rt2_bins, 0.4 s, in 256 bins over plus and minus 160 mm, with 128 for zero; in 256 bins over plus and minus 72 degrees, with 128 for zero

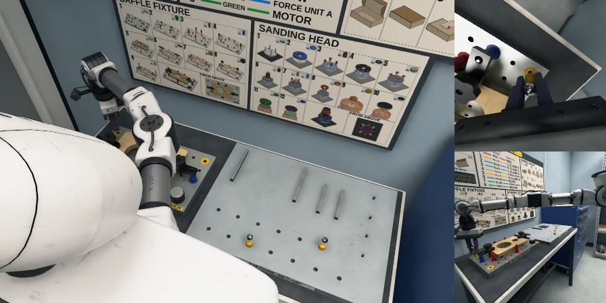R 752 472 65, 1 0 -100, 71 71 0, 19. Base. Camera 97 -208 887, 62 27 -74, 39 -92 0

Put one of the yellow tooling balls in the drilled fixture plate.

0 128 128 125 128 128 128 236 128 128 128
